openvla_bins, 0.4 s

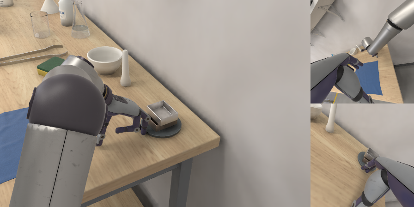R -93 84 893, -7 82 56, 85 -24 46, 106, tips 16 -12 136, 28 115 137, 6 116 138, -11 31 88. L -368 -13 548, -4 82 58, -49 49 -73, 106, tips 17 12 136, 28 -115 137, 5 -116 138, -18 -116 134. Camera 606, 4 -82 -58

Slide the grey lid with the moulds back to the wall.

135 126 131 128 128 128 255 128 128 128 128 128 128 128 128 128 128 128 128 128 128 128 128 128 128 255 128 128 128 128 128 128 128 128 128 128 128 128
